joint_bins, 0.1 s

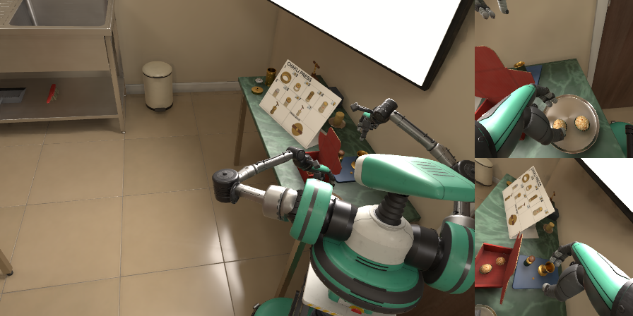R joints 114 8 -80 75 66 -86 59, 597 79 1051, 0 0 -100, 99 12 0, 45, tips 15 17 125, 24 77 125, 7 77 126, -10 40 66, -21 39 59. L joints 34 73 -31 122 101 -52 -3, 421 156 849, -26 -38 -89, -75 66 -7, 53, tips 15 -13 124, 24 -81 126, 6 -81 126, -10 -41 66, -22 -39 59. Torso joints 181. Base. Camera -661 261 1920, 70 19 -68, 34 -94 10

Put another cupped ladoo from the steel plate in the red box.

128 128 128 128 128 128 128 120 128 128 128 128 128 128 128 128 128 128 128 128 128 128 128 127 126 127 127 126 129 127 141 128 128 128 128 128 128 128 128 128 128 128 128 128 128 128 128 128 128 128
